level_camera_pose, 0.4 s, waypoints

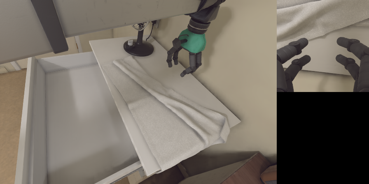R 204 293 405, 2 100 0, -59 1 81, 50, tips 19 -33 146, 18 33 146, -18 33 146, -18 -32 147. Camera 602, 9 75 66, 99 -12 0
R551573351502600500441501581050t500500500i500500500m500500500r500500500

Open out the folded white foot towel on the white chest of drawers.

R527573365500600500402500518050
